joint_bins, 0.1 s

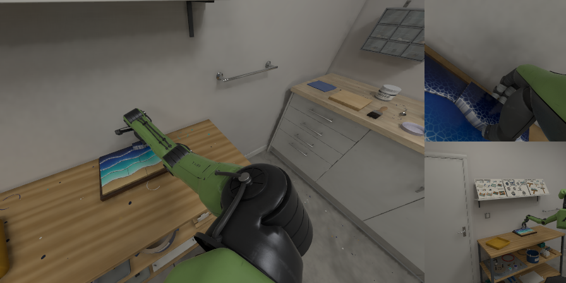R joints 52 14 51 -74 15, 705 -321 899, -11 3 -99, 91 -41 -11, 43, tips 15 18 124, 23 76 125, 6 75 125, -10 43 56. Torso joints 705. Base. Head -57 46. Camera 94 -68 1462, 38 -59 -72, -84 -54 0

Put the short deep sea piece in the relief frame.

128 128 128 128 128 75 128 128 128 128 128 128 128 128 128 128 128 128 128 128 128 128 128 128
